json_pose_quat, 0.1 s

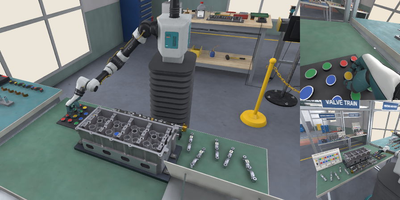R 483 -559 18, 29 24 -93, 62 -78 0, 14, tips 15 26 125, 15 66 126, 7 43 74, -10 40 66, -21 39 60. Base. Camera 1360 218 853, -79 -23 -57, -27 96 -3
{"arm": {"position": [0.483, -0.559, 0.018], "rotation": [0.065, -0.927, -0.324, -0.180], "gripper": 0.014, "thumb": [0.015, 0.026, 0.125], "index": [0.015, 0.066, 0.126], "middle": [0.007, 0.043, 0.074], "ring": [-0.010, 0.040, 0.066], "little": [-0.021, 0.039, 0.060]}, "base": [0.000, 0.000, 0.000]}

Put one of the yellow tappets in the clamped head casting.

{"arm": {"position": [0.483, -0.559, 0.019], "gripper": 0.000, "thumb": [0.017, 0.044, 0.119], "index": [0.018, 0.049, 0.120], "middle": [0.007, 0.043, 0.072], "ring": [-0.010, 0.040, 0.063], "little": [-0.021, 0.039, 0.057]}}
